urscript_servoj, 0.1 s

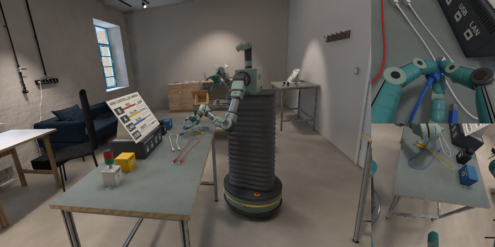R joints 53 43 -22 129 -100 93 -130, 379 -84 340, 3 87 -49, 100 -3 1, 142, tips 0 -82 147, 71 41 147, -71 41 147. L joints 3 34 -11 124 21 -140 -85, 393 506 79, 28 86 -43, 60 19 78, 10, tips 0 17 148, 10 3 145, -11 2 145. Torso joints 421. Base. Camera -360 1867 546, 47 -84 -27, -88 -46 -9
servoj([0.9290, 0.7535, -0.3909, 2.2528, -1.7527, 1.6197, -2.2713]) # right
rq_move(0) # right
set_thumb([0.000, -0.082, 0.147]) # right
set_index([0.071, 0.041, 0.147]) # right
set_middle([-0.071, 0.041, 0.147]) # right
servoj([0.0467, 0.5893, -0.1938, 2.1564, 0.3726, -2.4451, -1.4800]) # left
rq_move(236) # left
set_thumb([0.000, 0.017, 0.148]) # left
set_index([0.010, 0.003, 0.145]) # left
set_middle([-0.011, 0.002, 0.145]) # left
set_torso([0.421])
set_base([0.000, 0.000, 0.0000])

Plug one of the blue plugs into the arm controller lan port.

servoj([0.9292, 0.7532, -0.3919, 2.2515, -1.7533, 1.6199, -2.2720]) # right
servoj([-0.0066, 0.7946, -0.2814, 2.1674, 0.4066, -2.3801, -1.6040]) # left
rq_move(218) # left
set_thumb([0.000, 0.013, 0.147]) # left
set_index([-0.019, 0.010, 0.124]) # left
set_middle([0.018, 0.008, 0.125]) # left
